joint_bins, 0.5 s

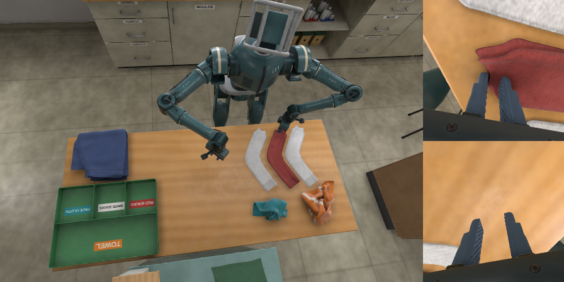R joints 84 54 -85 106 -94 91 -84, 447 -247 161, 0 0 -100, -70 -72 0, 30. L joints 80 59 -124 139 -132 65 -28, 256 204 15, 7 -4 -100, 87 -48 9, 16. Torso joints 410. Base. Camera 833 -403 1323, -37 12 -92, 11 99 8

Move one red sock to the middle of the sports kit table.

128 128 128 128 128 128 128 70 127 125 129 126 128 129 129 2 128 128 128 128
